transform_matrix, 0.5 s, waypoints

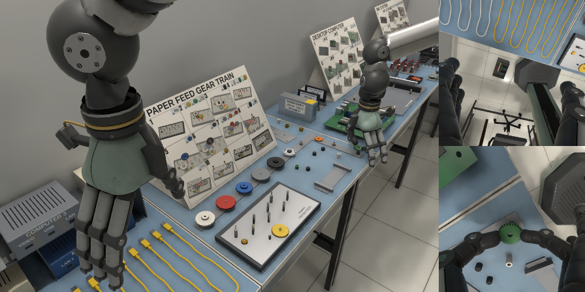R 288 -430 827, 0 0 -100, -76 65 0, 22, tips 0 -23 129, 23 83 143, 0 17 131, -23 82 143. L 474 340 1121, 0 0 -100, 0 -100 0, 126, tips 0 76 145, 23 -74 147, 0 -74 147, -23 -74 147. Base. Camera 233 533 1426, 44 -71 -55, -87 -49 -5
right matrix: -0.651 -0.759 -0.005 0.288 -0.759 0.651 -0.001 -0.430 0.004 0.003 -1.000 0.827; gripper: 0.022; thumb: 0.000 -0.023 0.129; index: 0.023 0.083 0.143; middle: 0.000 0.017 0.131; ring: -0.023 0.082 0.143
left matrix: 1.000 0.000 -0.002 0.474 0.000 -1.000 0.000 0.340 -0.002 0.000 -1.000 1.121; gripper: 0.126; thumb: 0.000 0.076 0.145; index: 0.023 -0.074 0.147; middle: 0.000 -0.074 0.147; ring: -0.023 -0.074 0.147
base: 0.000 0.000 0.000

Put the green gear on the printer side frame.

right matrix: -0.651 -0.759 -0.006 0.288 -0.759 0.651 -0.002 -0.429 0.005 0.003 -1.000 0.834; gripper: 0.008; thumb: 0.000 -0.019 0.127; middle: 0.000 0.011 0.128; ring: -0.023 0.083 0.142
left matrix: 1.000 0.000 -0.002 0.474 0.000 -1.000 -0.001 0.339 -0.002 0.001 -1.000 1.121
